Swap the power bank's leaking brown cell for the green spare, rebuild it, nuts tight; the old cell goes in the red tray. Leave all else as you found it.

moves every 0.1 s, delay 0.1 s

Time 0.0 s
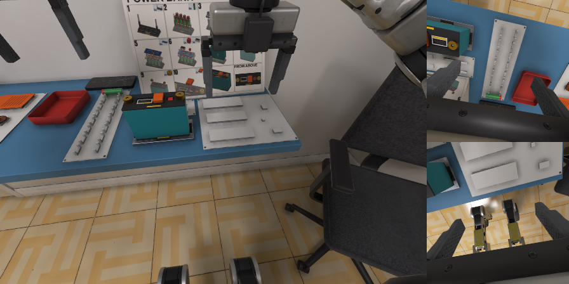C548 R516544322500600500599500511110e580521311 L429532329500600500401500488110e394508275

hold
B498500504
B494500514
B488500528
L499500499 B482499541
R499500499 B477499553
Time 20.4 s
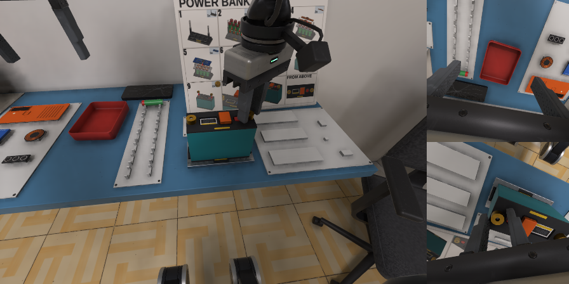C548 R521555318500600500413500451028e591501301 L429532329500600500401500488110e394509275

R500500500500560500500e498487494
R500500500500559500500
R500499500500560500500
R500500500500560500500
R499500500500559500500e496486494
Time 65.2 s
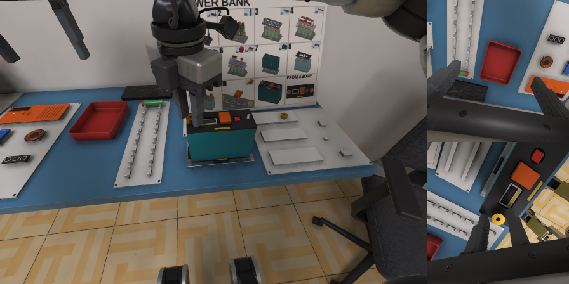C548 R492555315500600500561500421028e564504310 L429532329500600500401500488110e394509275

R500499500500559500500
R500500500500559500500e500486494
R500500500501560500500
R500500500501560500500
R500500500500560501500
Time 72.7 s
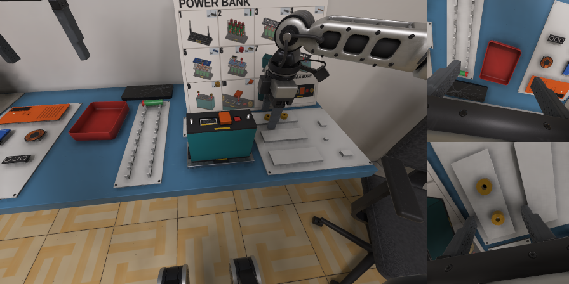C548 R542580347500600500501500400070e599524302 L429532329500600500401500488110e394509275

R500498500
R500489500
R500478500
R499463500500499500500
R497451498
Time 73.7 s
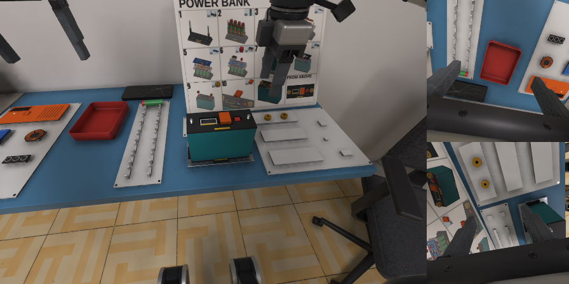C548 R530549337500600501506501400070e592509303 L429532329500600500401500488110e394509275

R454500462499497500500e475490509
R456504463499497500500
R460504467500497500500
R470503475
R481502484
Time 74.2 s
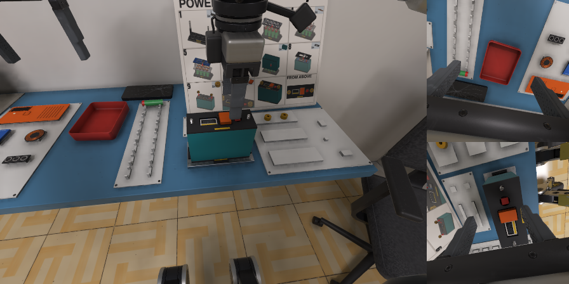C548 R509550319501600501511500401070e579505308 L429532329500600500401500488110e394509275

R491501492
hold
hold
hold
R501500501500499500500
R500501500
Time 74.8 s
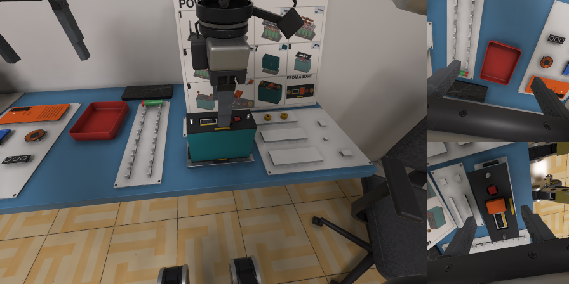C548 R506551317500600500512500401070e577505308 L429532329500600500401500488110e394509275

R500508500
R500517500
R500521500
R500520500
R500517500
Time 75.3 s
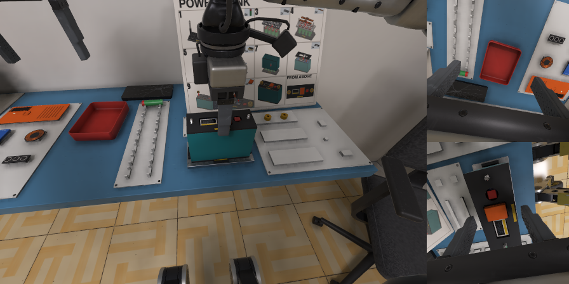C548 R506558317500600500512500401070e578509309 L429532329500600500401500488110e394509275

R500514500
R500508500
R500503500
hold
hold
R500500500500500500460
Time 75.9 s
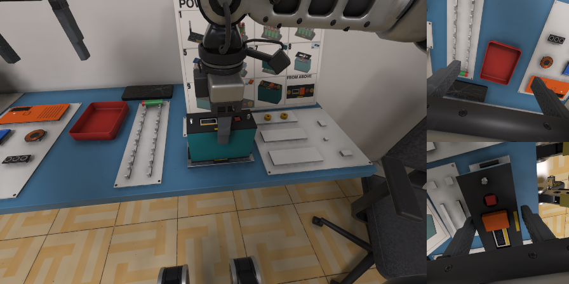C548 R506562317500600500512500401070e578511310 L429532329500600500401500488110e394509275

R500500500500500500460
R500500500500500500460
R500500500500500500490
R500497500500500500490
R500491500500500500490
R500482500
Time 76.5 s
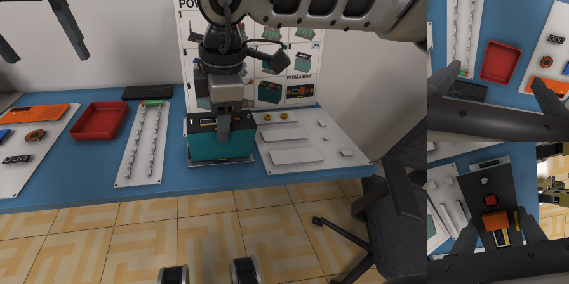C548 R506562317500600500512500401057e578510309 L429532329500600500401500488110e394509275

R500475500
R500469500
R500465500e498482494
R500463500e497481493
R500464500e496483494
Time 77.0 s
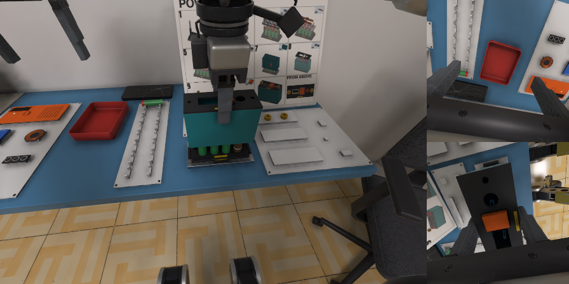C548 R506546317500600500512500401057e577502307 L429532329500600500401500488110e394509275

R503466500e498485494
R509470501e504480489
R521479503e517484486
R537490505e532497487
R551498507e543503483
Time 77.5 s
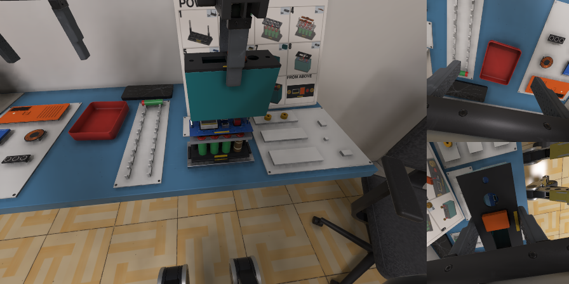C548 R513531318500600500512500401057e583495302 L429532329500600500401500488110e394508275

R558502507e547504477
R559504507e546510476
R558507507e542517478
R551518507e536522481
R537533504e529524485
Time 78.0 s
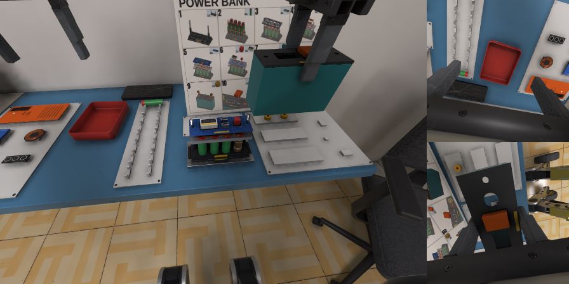C548 R543534322499600500512500401057e607502290 L429532329500600500401500488110e394509275

R522545502e520524491
R509551501e513522496
R501546501e508518499
R499535500e504512500
R500523500
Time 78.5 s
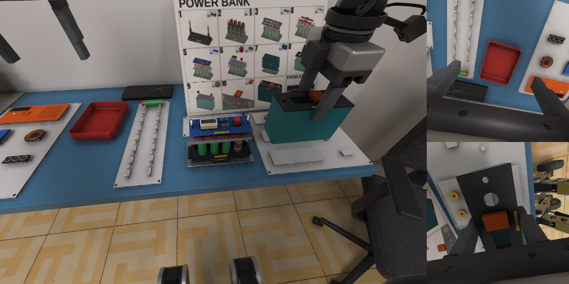C548 R551557323500600500512500401057e613513287 L429532329500600500401500488110e394509275

R500515500
R500509500
hold
hold
R500501500500500500514
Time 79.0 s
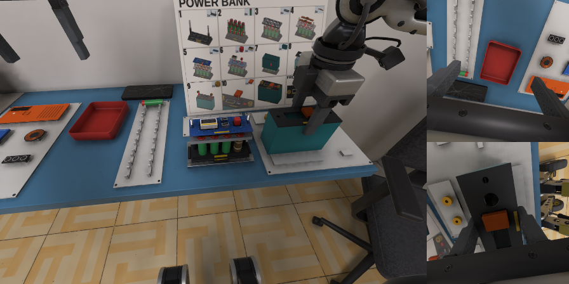C548 R551563323500600500512500401057e614515288 L429532329500600500401500488110e394508275

R500501500500500500513
hold
hold
R500498500
R500488500
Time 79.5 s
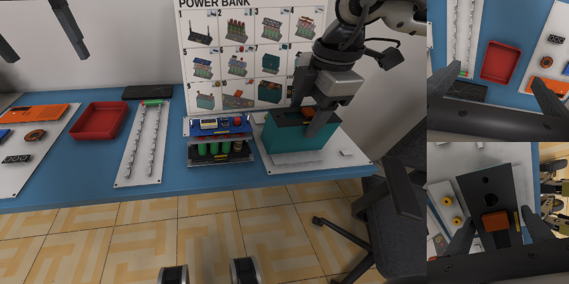C548 R551563323500600500512500401070e614515287 L429532329500600500401500488110e394509275

R499476500
R494469499
R486470498
R470481496
R454494494e469484523
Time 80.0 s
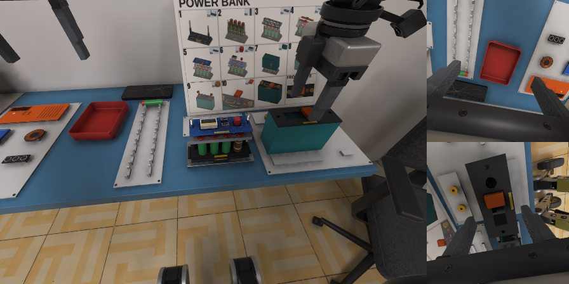C548 R545550322500600500512500401070e608509291 L429532329500600500401500488110e394508275

R443502493e460484527
R439504493e454486527
R439504493e451489525
R444503493e453491520
R458502494e464495513
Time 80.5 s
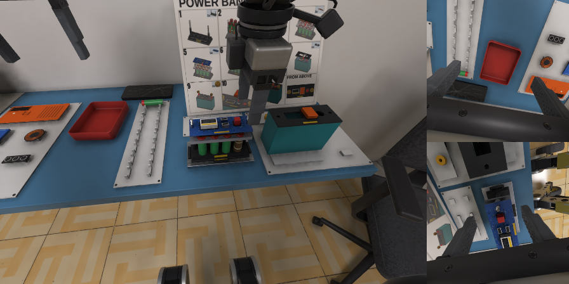C548 R514552318501600500512500401070e584502304 L429532329500600500401500488110e394509275

R473502496e477498507
R487501499e489499503
hold
R500500500
hold
R500502500
